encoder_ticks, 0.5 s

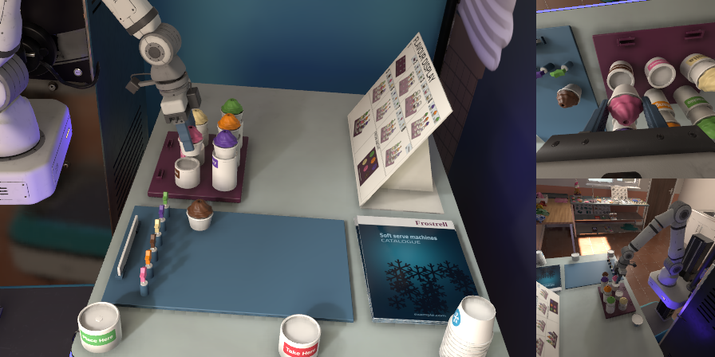R joints 13 11 130 3 24 -8, 482 -95 129, 25 -4 -97, 14 99 0, 53. Torso joints 501. Camera 495 -1275 853, 11 81 -57, 99 -10 6
2201,2170,3527,2084,2326,1956,53,501

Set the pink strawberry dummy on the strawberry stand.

2071,2188,3556,2007,2280,2153,48,501
